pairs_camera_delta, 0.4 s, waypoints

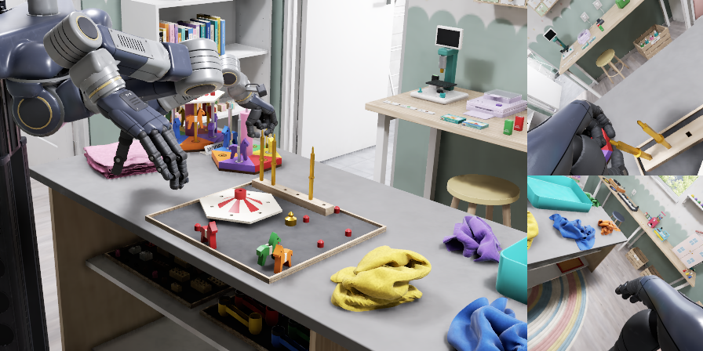R -183 -4 1224, -1 94 35, 93 13 -34, 96, tips 15 -12 123, 21 106 124, 4 106 125, -13 107 122, -28 104 102. L -6 -106 2160, -2 93 35, -72 23 -66, 9, tips 17 -30 106, 18 -64 108, 6 -44 74, -10 -40 66, -21 -39 60. Base. Camera 816, 2 -94 -35

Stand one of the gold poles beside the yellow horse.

R: position x=+0 y=+0 z=+0 thumb thumb_x=+0 thumb_y=+0 thumb_z=+0 | L: position x=+0 y=+11 z=+4 rotation rx=+0.0 ry=+0.1 rz=-0.1 grip=-9 thumb thumb_x=+0 thumb_y=-5 thumb_z=+0 index index_x=+0 index_y=+9 index_z=+0 middle middle_x=+0 middle_y=+0 middle_z=+0 ring ring_x=+0 ring_y=+0 ring_z=+0 little little_x=+0 little_y=+0 little_z=+0 | base forward=+0 left=+0 turn_left=+0.0
